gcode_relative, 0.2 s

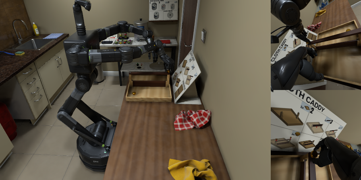R 635 57 163, 0 0 -100, 89 -45 0, 13, tips 10 28 125, 18 66 125, 7 45 69, -10 41 62, -22 40 56. L 499 215 189, 0 0 -100, -54 84 0, 69, tips 15 -5 125, 24 -89 125, 6 -89 125, -10 -41 66, -22 -39 60. Base. Camera 540 -1289 833, -11 84 -54, 99 11 -4

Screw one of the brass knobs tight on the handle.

T1 G91 G1 X0.0 Y0.0 Z0.0 A0.0 B0.0 C0.0 S0.6
T1 M100 (thumb) -2.0 -10.9 2.1
T1 M100 (index) -2.7 10.4 1.9
